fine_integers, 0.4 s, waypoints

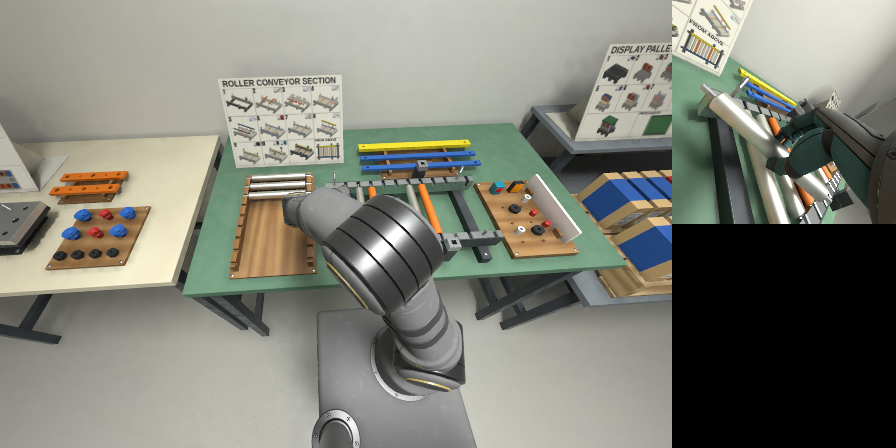R 447 98 918, 22 -24 -95, 63 -71 32, 20, tips 12 22 105, 20 55 106, 6 55 105. Base. Camera 11 154 1466, 57 -4 -82, -7 -100 0
44738,9812,91803,26492,10050,1723,2002,1236,2230,10451,2012,5463,10564,554,5522,10516,0,0,0

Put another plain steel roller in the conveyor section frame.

44767,-3448,91626,28091,2707,492,508,1370,3576,10117,1901,4713,10363,523,4969,10327,-18,-34,2
